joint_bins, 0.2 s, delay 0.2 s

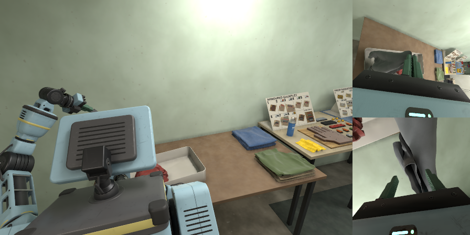R joints 70 6 -69 114 -20 -78 68, 517 89 284, 94 32 -12, -31 94 13, 72. L joints 133 29 -61 67 87 -84 -135, 627 167 616, 65 -44 -62, -14 -87 47, 3. Torso joints 457. Base. Camera -331 -171 906, 91 -13 -40, -18 -98 -9

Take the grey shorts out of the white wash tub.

124 122 134 123 125 130 147 148 129 128 128 127 128 128 128 1 127 128 128 128
